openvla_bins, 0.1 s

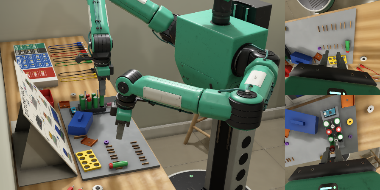R -166 -16 1763, -3 88 46, -25 -46 85, 17. L -79 130 1485, -18 81 55, -1 56 -83, 27. Camera 1767, 3 -89 -46

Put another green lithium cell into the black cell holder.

128 128 128 128 128 128 0 131 134 122 126 121 117 62
